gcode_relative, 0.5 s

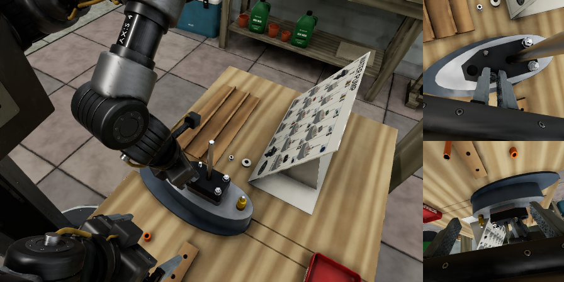R 469 -9 992, 17 56 -81, -96 29 0, 110. L 473 173 946, 27 35 -90, 79 -61 0, 12. Base. Camera 602 -128 1468, -18 61 -77, 94 34 5

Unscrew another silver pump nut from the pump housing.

T2 G91 G1 X-0.2 Y-0.3 Z0.1 A-0.1 B0.0 C21.4 S0.1
